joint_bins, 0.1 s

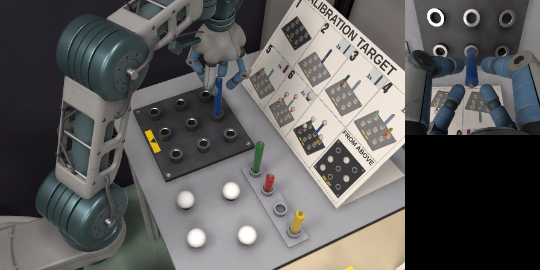R joints 67 -34 18 83 -1 77 -15, 465 -380 147, 2 -1 -100, 95 -31 2, 38, tips 0 -29 157, 29 0 158, 0 28 157, -29 0 157. Torso joints 533. Base. Camera -207 -368 823, 60 2 -80, 3 -100 -1

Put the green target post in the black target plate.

127 130 128 124 127 132 128 61 128 128 128 128 128 128 128 128 128 128 128 128 128 128 128 128
